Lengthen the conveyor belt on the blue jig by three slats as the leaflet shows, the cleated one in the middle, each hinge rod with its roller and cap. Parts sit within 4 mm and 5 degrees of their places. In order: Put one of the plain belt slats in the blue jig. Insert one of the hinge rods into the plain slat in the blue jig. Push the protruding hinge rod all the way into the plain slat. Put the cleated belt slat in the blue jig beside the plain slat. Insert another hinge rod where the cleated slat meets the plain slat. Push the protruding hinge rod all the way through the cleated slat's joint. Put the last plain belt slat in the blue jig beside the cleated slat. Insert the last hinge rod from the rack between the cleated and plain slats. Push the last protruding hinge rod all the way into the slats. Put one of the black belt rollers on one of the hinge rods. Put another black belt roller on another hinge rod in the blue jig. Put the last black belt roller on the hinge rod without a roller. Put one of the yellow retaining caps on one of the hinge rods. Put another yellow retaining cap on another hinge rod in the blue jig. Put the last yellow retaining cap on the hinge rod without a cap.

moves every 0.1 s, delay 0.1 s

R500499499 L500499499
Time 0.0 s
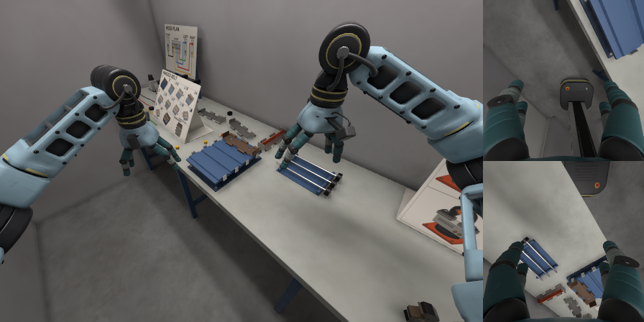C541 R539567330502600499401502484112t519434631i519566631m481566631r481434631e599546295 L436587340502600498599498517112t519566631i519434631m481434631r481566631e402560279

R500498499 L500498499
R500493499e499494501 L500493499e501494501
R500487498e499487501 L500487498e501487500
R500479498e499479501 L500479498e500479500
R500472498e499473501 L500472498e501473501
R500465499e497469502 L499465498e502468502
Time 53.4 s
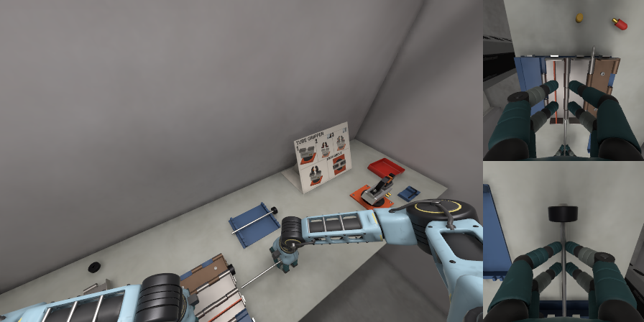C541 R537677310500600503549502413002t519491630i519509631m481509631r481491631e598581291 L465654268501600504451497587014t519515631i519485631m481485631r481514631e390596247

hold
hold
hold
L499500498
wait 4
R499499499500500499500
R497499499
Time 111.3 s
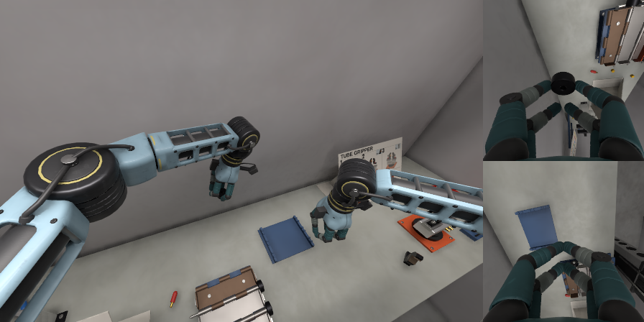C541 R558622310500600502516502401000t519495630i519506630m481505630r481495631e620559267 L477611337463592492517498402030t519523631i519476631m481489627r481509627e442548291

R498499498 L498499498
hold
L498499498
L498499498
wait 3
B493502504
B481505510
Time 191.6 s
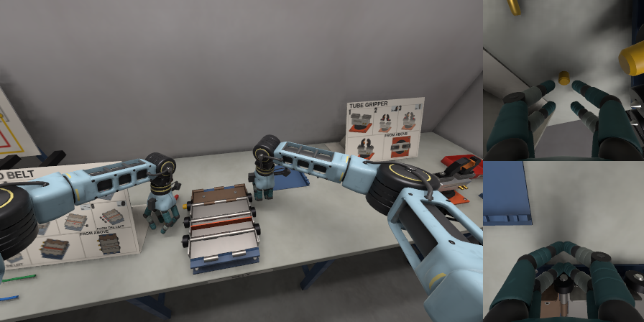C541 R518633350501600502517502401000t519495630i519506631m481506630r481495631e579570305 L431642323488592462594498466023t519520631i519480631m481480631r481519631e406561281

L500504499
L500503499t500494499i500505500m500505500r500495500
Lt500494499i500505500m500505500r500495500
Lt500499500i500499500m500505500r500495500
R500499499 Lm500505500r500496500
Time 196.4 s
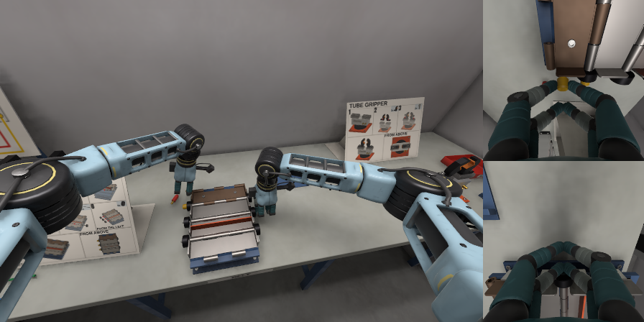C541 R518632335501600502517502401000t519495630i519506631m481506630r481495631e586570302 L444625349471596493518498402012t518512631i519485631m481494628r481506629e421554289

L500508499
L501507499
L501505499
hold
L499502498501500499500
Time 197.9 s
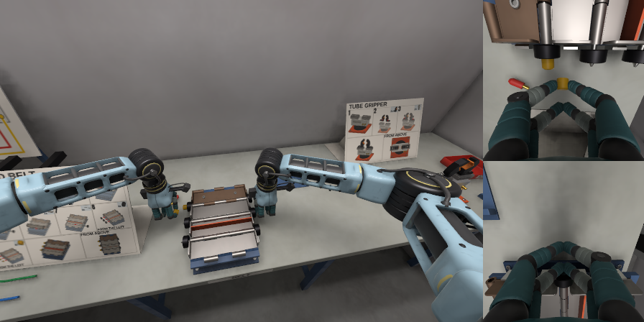C541 R518633335501600502517502401000t519495630i519506631m481506630r481495631e586571302 L437633327498600498517499401012t518512631i519485631m481494628r481506629e390556270

L507505483
L505504491
L503502495
hold
hold
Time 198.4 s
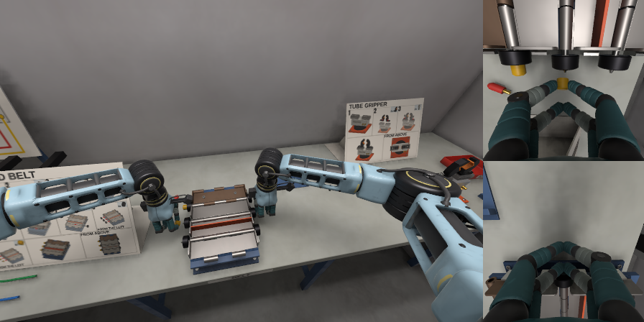C541 R518633335501600502517502401000t519495630i519506631m481506630r481495631e586571302 L440635322499600498517498402012t518512631i519485631m481494628r481506629e390557269

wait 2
L501499499t500488495i500521491m500511494r500488494
L503498499t500486494i500524489m500514493r500485493
L505497498t500485493i500524488m500515492r500485492
L506497498500501500500
L507498499
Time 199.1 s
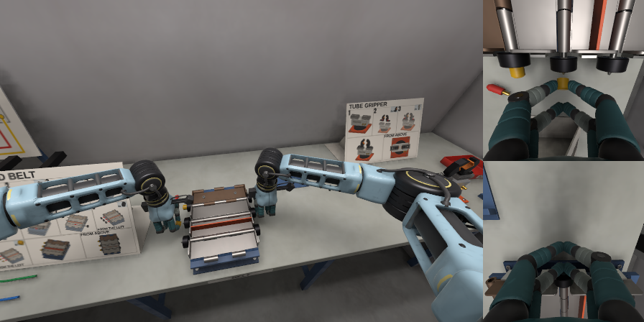C541 R518633335501600502517502401000t519495630i519506631m481506630r481495631e586571302 L441635321499600497517498402011t518512631i519485631m481494628r481505628e390557270

L507498500
L507500500
L507501500
L507503500
L507502500
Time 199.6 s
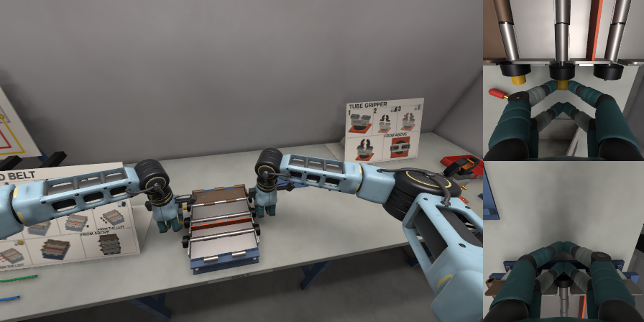C541 R518633335501600502517502401000t519495630i519506631m481506630r481495631e586571302 L443635322498600497516498401011t518512631i519485631m481494628r481505628e392557271

L508502500
L507501500
L506500500
hold
R499499499500500500500 L504500499
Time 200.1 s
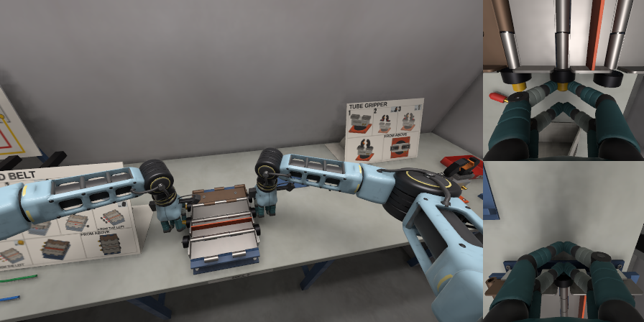C541 R518633335501600502516502401000t519495630i519506631m481506630r481495631e587571302 L446635322498600497517498401011t518512630i519485631m481494628r481505628e393557273

hold
hold
R501500499 L500500499
hold
hold
hold
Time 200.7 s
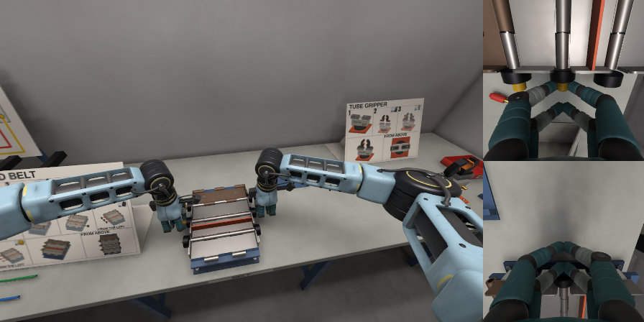C541 R518633335501600502516502401000t519495630i519506631m481506630r481495631e587571302 L445635322499600497516498401011t518512631i519485631m481494628r481505628e393557273

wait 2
L503500499
L504500499
L505501499
hold
L504501499
L504502499
hold
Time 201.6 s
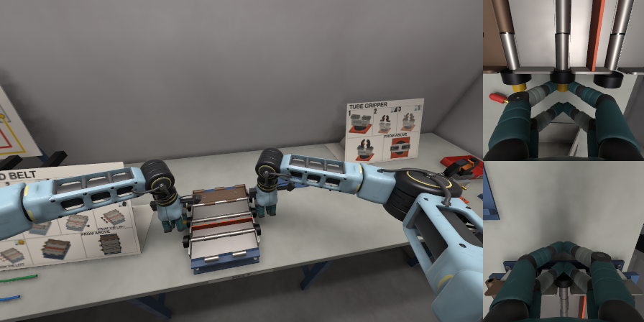C541 R518633335501600502516502401000t519495630i519506631m481506630r481495631e587571302 L446636322499600497517498401011t518512630i519485631m481494628r481505628e394557273

hold
L504501499t501486494i499524488
L504500499
Li499524488
L504499499i499524488
Li499524488
L504498499i499524488
Li499524488
Li499524488
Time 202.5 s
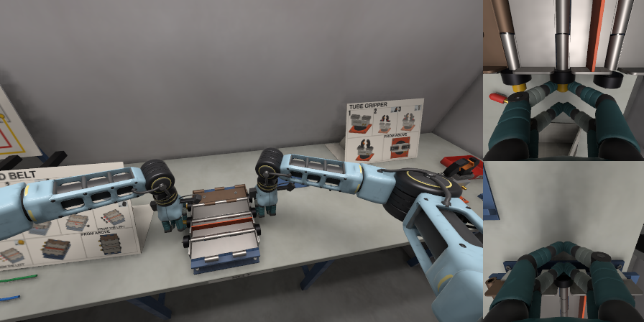C541 R518633335501600502516502401000t519495630i519506631m481506630r481495631e587571302 L446635322498600497517498401011t518512630i519485631m481494628r481505628e394557273

Li499524488
L504499499i499524488
Li498524488
Li498524488
Li498524488
L504500500i498525488
L504501501i498525488
L504502501i498524488
Li498524488
L504502499i498524488
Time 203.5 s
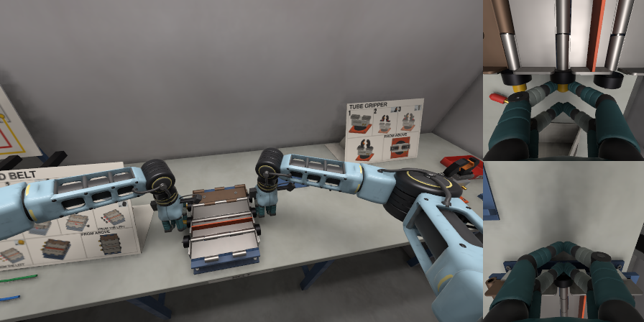C541 R519633335501600502516502401000t519495630i519506631m481506630r481495631e587571302 L446636323498600497517498401011t518512631i519485631m481494628r481505628e394557273

L504502497i498524488
L504501496i498524488
Li498524488
L504500497i498524488
Li498525488
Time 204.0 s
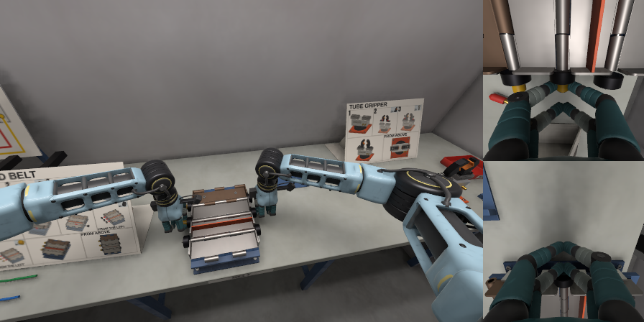C541 R518633335501600502516502401000t519495630i519506631m481506630r481495631e587571302 L446636322499600498517498401011t518512630i519485631m481494628r481505628e394557273

Li498525488
L503500498i498525488
Li498525488
Li498525488
Lt500490496i499519492m500511495r500489494
L501500498t500496499i499507498m500504498r500496498
L499500498t500501500i500499500m500499500r500501500
Lt500503500i500497500m500497500r500503500
L498498498t500505500i500496500m500495500r500505500
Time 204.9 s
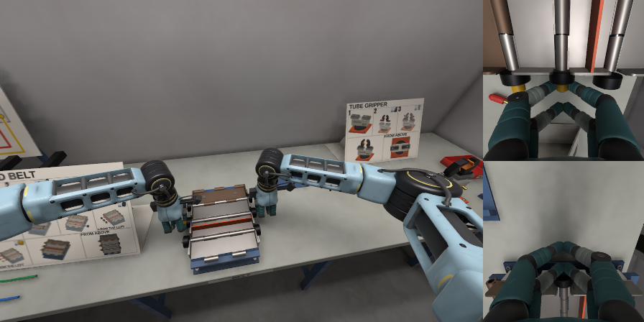C541 R518633335501600502516502401000t519495630i519506631m481506630r481495631e587571302 L446636322499600498517498401014t518513631i519483632m481492629r481507629e393557272

R501499499 L496493498t500508500i500494499m500491501r500511501
R503499499 L494486498t500506500i500494499m500490502r500511502
R506499500 L492480498i500499500m500492502r500509502
R508499500 L492477498m500495501
L494482498i500502500m500497501r500503501
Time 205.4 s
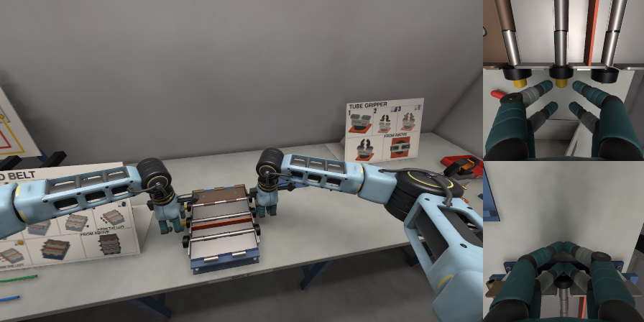C541 R519633335501600502516502401000t519495630i519506631m481506630r481495631e588571301 L444632321499600498516498401028t518521631i519477631m481482630r481518631e391555271

hold
Li500501500
Lm500499500
hold
L500499499
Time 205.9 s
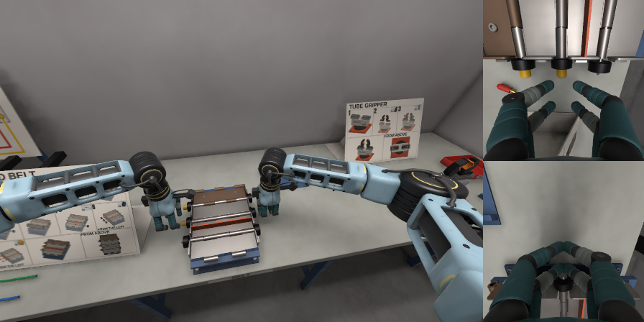C541 R520633335501600502516502401000t519495630i519506631m481506630r481495631e588570301 L443628321499600497516498401026t518521631i519479631m481479631r481520631e391554270

hold
hold
hold
L501499500
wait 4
R510500501 L495487498500498500500t500499500i500504499m500503499r500496499
R521500503 L489472497499497500500t500495499i500509498m500509498r500491498
R533500505 L480450496499495501500t500499500i500503499m500503499r500497499
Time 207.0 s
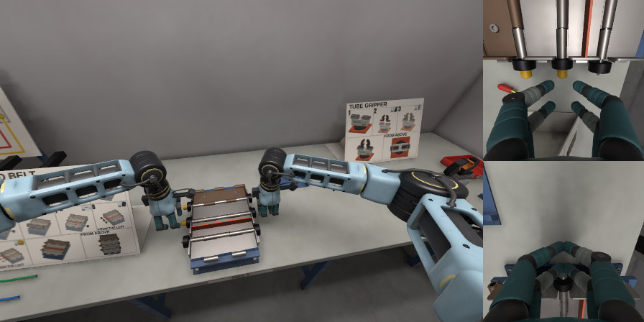C541 R522633335501600502517502401000t519495630i519506631m481506630r481495631e590570300 L442627321499600497517498402024t518520631i519481631m481481631r481519631e390553269

R539499505 L473434495498494501500i500498501m500498501r500503501
R535499504 L467423495497492501500i500496501r500505501
R527499502 L462418495496491501500e490472481
R516499501 L454421491496490502500e490474479
L445428487495488503500e489477476
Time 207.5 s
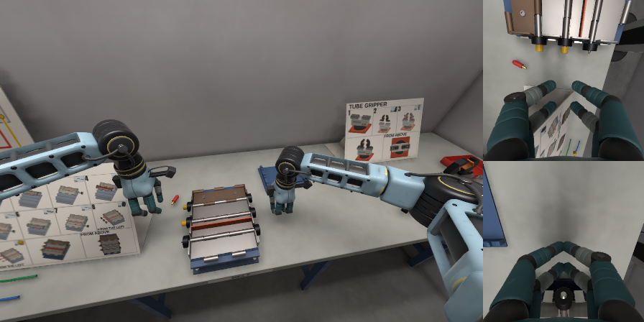C541 R534633337500600502517502401000t519495630i519506631m481506630r481495631e597569295 L431601320498600495526495404023t518520631i519481631m481481631r481519631e385544262

L433445480494485503500e484487469
R501499499 L423463474493482504500e482495465
L416480469493480505500
L413491466493479506500
L413496465493479506500
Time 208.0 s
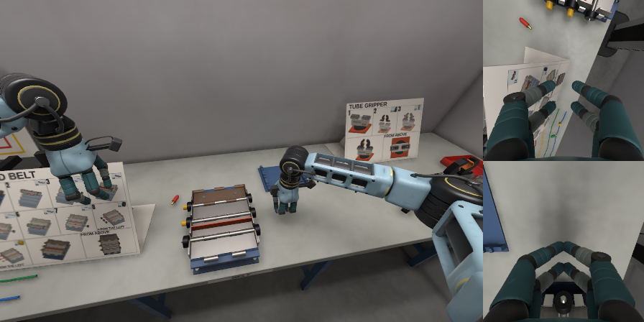C541 R535633337501600502517502401000t519495630i519506631m481506630r481495631e598569295 L405584312496599487546490412023t518520631i519481631m481480631r481520631e378542248

L414499466493479507500
L414499465493479507500
L414500463493479508500e493503472
L413500462494480508500e495497475
L413500461494480509500e497493481
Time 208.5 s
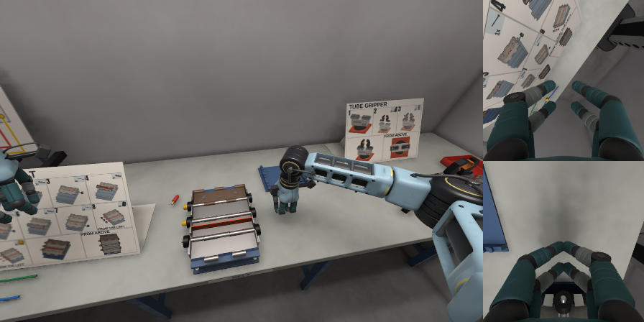C541 R535633338501600502516502401000t519495630i519506631m481506630r481495631e598569295 L372583299494597478569488429023t518520631i519481631m481480631r481520631e374545235

L413503461494480509500e498497487
L415510461494480509500e499501492
L423528463495482509500e498507494
L433546465495484509500
L447564468496488508500
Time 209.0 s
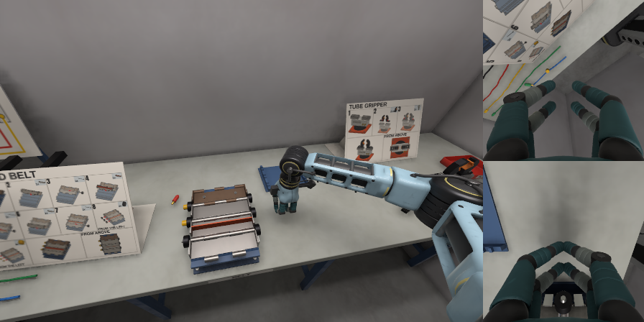C541 R535633338501600502516502401000t519495630i519506631m481506630r481495631e598569295 L341587285492595469586491450023t518520631i519481631m481480631r481520631e373546231

L457574471497490507500
L466581473498492506500
L470582475499493505500
L474577477499494505500
L477567479499495504500
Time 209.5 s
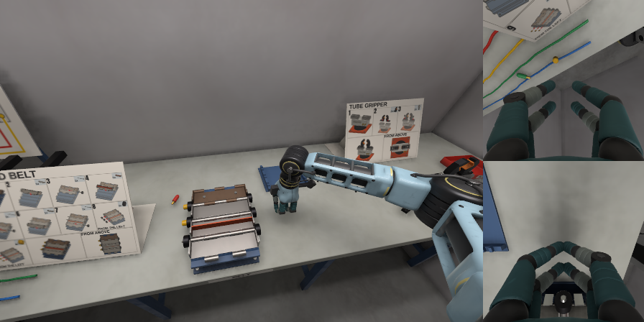C541 R535633338501600502516502401000t519495630i519506631m481506630r481495631e599569295 L325616274490593464592495462023t518520631i519481631m481480631r481520631e372553231

L482552483500496504500
L487537488
L492522493
hold
hold
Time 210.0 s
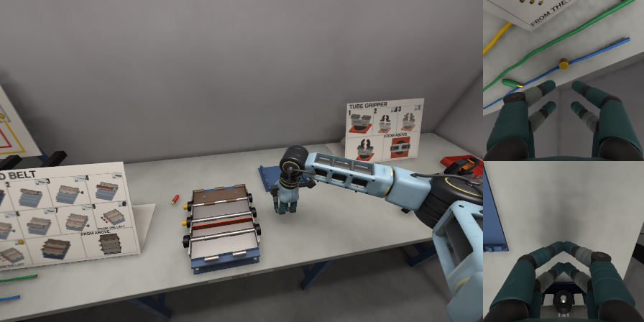C541 R535633338501600502516502401000t519495630i519506631m481506630r481495631e599569295 L319633269489592462594497466023t518520631i519481631m481480631r481520631e373556235

hold
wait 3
L502498499
R502500500
hold
L502499499
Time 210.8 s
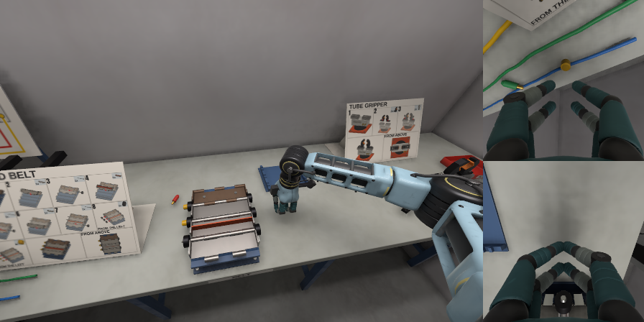C541 R535633338501600502517502401000t519495630i519506631m481506630r481495631e599569295 L319634269488592463594498466023t518520631i519481631m481480631r481520631e373556234

hold
hold
hold
L503506499500499500500
L504513499
L505516500
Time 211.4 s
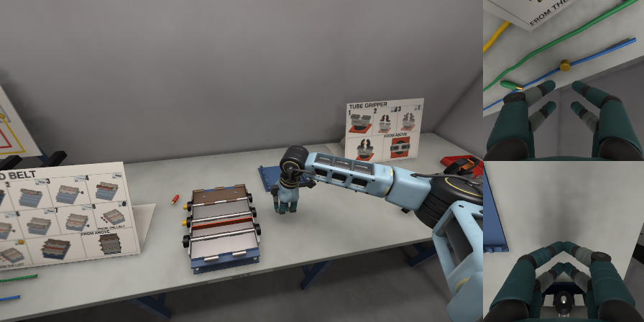C541 R536633338501600502516502401000t519495630i519506631m481506630r481495631e598569295 L319635269489592463594498466023t518520631i519481631m481480631r481520631e373556235

L504514500
L503508500500500500500
L502504499
R501500499
hold
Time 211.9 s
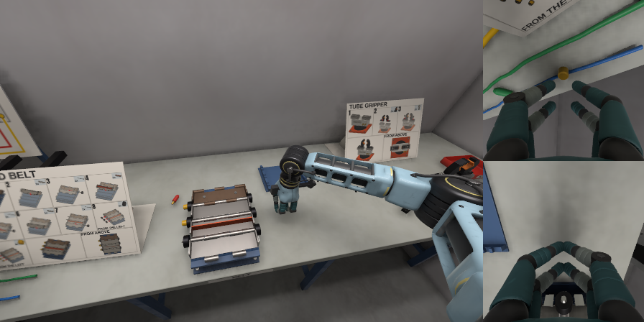C541 R536633338501600502516502401000t519495630i519506631m481506630r481495631e599569295 L320639269489592463594498466023t518520631i519481631m481480631r481520631e373558236

hold
L502504500
L502509501
L501512501
L501512500
L501509499
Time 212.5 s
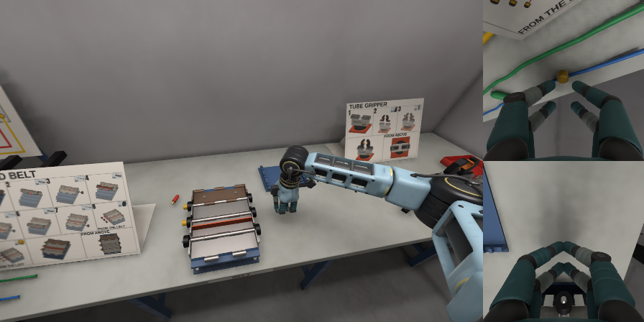C541 R535633338501600502516502401000t519495630i519506631m481506630r481495631e598569295 L320642270489592462594498466023t518520631i519481631m481480631r481520631e374559239

L501506500t500496500i500505500m500505500r500495500
L501504499
Lt500496500i500505500m500505500r500495500
L501501499t500496500i500505500m500505500r500495500
Lt500501500i500499500m500505500r500495500
